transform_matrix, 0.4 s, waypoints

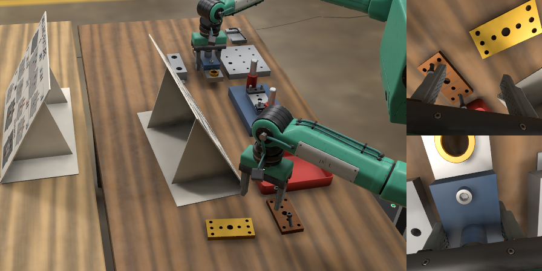R 701 -142 29, 0 0 -100, 92 39 0, 56. L 474 535 90, 0 0 -100, 93 -37 0, 76. Camera 508 1461 958, 9 -79 -61, -99 -16 5
right matrix: -0.393 0.919 0.004 0.701 0.919 0.393 0.002 -0.142 0.000 0.004 -1.000 0.029; gripper: 0.056
left matrix: 0.369 0.930 0.000 0.474 0.930 -0.369 -0.005 0.535 -0.004 0.002 -1.000 0.090; gripper: 0.076

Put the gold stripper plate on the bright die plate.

right matrix: -0.393 0.919 0.005 0.700 0.919 0.393 0.003 -0.141 0.001 0.005 -1.000 0.037; gripper: 0.046
left matrix: 0.796 0.605 0.007 0.518 0.605 -0.796 -0.002 0.561 0.005 0.006 -1.000 0.094
